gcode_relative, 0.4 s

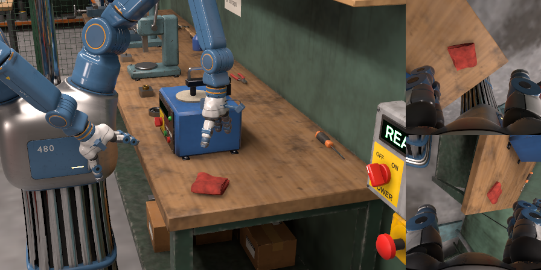R 286 148 1008, -18 61 -77, -22 74 63, 115, tips 0 -71 116, 15 71 117, -15 71 117. L 304 442 1054, 5 -4 -100, 78 -63 6, 115, tips 0 72 116, 15 -70 118, -15 -70 118. Camera 1710 9 1682, -88 25 -40, 27 96 0

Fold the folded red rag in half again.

T1 G91 G1 X18.5 Y-32.5 Z26.5 A-2.8 B-0.5 C-1.5 S114.6
T2 G91 G1 X39.4 Y-37.5 Z32.2 A3.8 B4.8 C0.1 S114.1
